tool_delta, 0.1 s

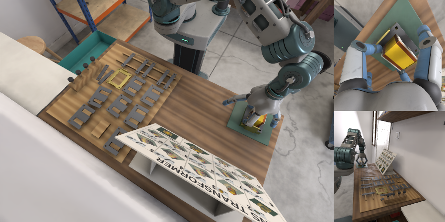R 330 570 256, 0 100 0, -48 0 -87, 55, tips 0 -38 156, 97 0 156, 0 36 156, -97 0 156. Base. Camera 617, 1 91 42, 100 -1 0

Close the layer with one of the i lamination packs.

R501500500500500500495t500502500i504500498m500497500r496500498 B500500500
